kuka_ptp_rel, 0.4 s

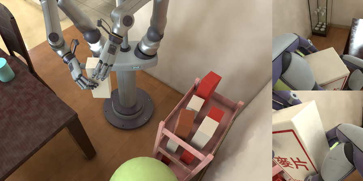R joints 2 7 118 62 28 -39, 445 -142 1023, 3 78 -63, 100 -5 0, 63, tips 16 10 137, 26 90 138, 5 90 138, -15 90 134. L joints -48 21 103 -34 30 75, 450 -117 1113, -9 -50 -86, -100 8 6, 92, tips 17 4 137, 27 -104 138, 6 -104 138, -17 -105 134. Camera 1072 37 1758, -60 3 -80, 4 100 0

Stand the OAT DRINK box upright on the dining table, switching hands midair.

R: PTP_REL {A1 0.26, A2 -0.19, A3 0.17, A4 0.06, A5 -0.03, A6 -0.12}
R: GRIP(48.4)
L: PTP_REL {A1 0.04, A2 -0.20, A3 -0.64, A4 0.80, A5 0.68, A6 -0.96}
L: GRIP(104.2)
L: SET_thumb({thumb_x 0.0, thumb_y 0.9, thumb_z 0.1})
L: SET_index({index_x 0.1, index_y -2.3, index_z 0.1})
L: SET_middle({middle_x 0.0, middle_y -2.5, middle_z 0.0})
L: SET_ring({ring_x -0.1, ring_y -1.8, ring_z 0.0})
